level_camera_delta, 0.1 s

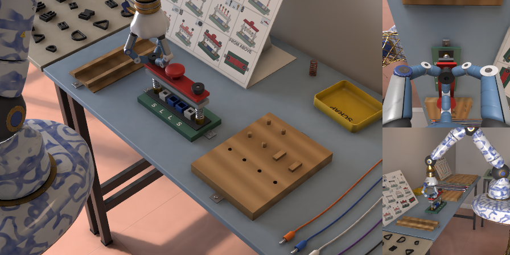R -129 874 1203, 1 100 0, 98 -1 20, 23, tips 0 -20 131, 17 10 131, -17 9 131. Base. Camera 988, -3 67 74, 100 5 0

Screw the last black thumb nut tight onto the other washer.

R499499502500553499484t500511494i488493492m514493491 B500500500
